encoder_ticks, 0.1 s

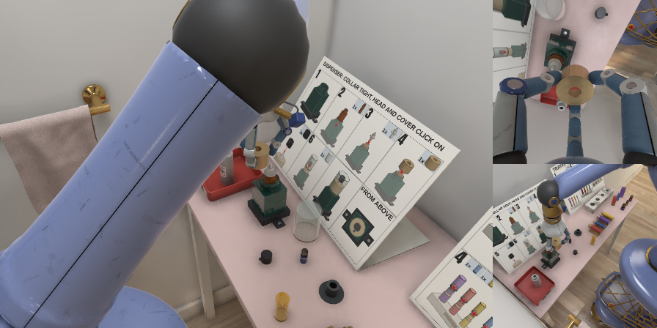R joints -1 44 61 91 -40 70 -105, 432 324 200, 0 0 -100, -100 9 0, 41, tips 0 -29 145, 25 15 146, -24 14 145. Torso joints 505. Base. Camera 223 -201 641, 26 72 -64, 94 -34 -1
2032,2544,2742,3083,1594,2843,858,41,0,-29,145,25,15,146,-24,14,145,505,0,0,2048

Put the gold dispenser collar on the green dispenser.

1998,2614,2740,2983,1549,2888,698,26,0,-2,133,-7,-6,126,7,-3,126,505,0,0,2048
